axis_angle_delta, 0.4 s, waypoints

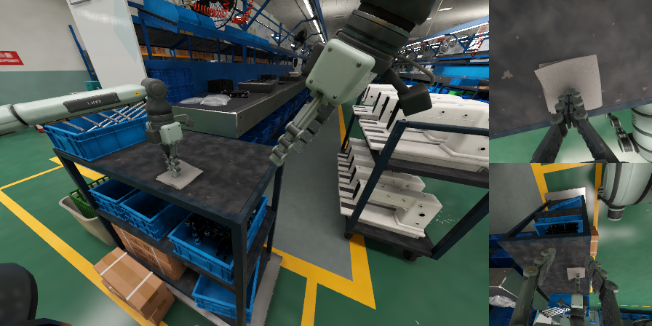R 431 79 1046, 14 39 -91, -94 33 0, 61. L 450 429 884, 0 0 -100, -5 -100 0, 0. Camera 149 39 1176, 78 37 -51, 43 -90 0

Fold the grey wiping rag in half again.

right position: 0.0 0.0 0.0; rotation: 0.76 0.65 0.03 0.1
left position: -0.1 0.2 -0.4
